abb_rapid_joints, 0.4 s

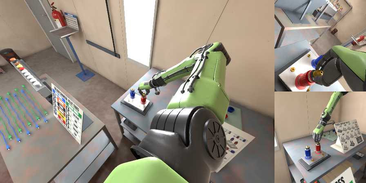R joints -52 91 93 3 72, 377 -503 990, 6 -12 -99, 95 32 2, 17, tips 15 29 125, 24 60 126, 6 62 126, -10 40 66. Torso joints 882. Base. Head -52 50. Camera 97 -61 1633, 40 -51 -77, -79 -61 0
MoveAbsJ [-51.6,91.1,92.7,2.5,72.0], vmax, fine, tool0;
g_MoveTo 16.6;
Set_thumb [15.1,29.3,125.0];
Set_index [24.2,59.7,126.1];
Set_middle [6.1,62.2,125.9];
Set_ring [-9.9,40.3,65.8];
Set_torso [882.4];
Set_base [0.0,0.0,0.0];
Set_head [-52.1,50.0];

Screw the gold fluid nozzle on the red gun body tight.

MoveAbsJ [-51.5,91.0,92.6,2.7,71.9], vmax, fine, tool0;
g_MoveTo 0.2;
Set_thumb [15.0,36.4,123.3];
Set_index [23.6,53.8,125.4];
Set_middle [6.2,57.8,125.0];
Set_ring [-9.9,40.3,64.8];
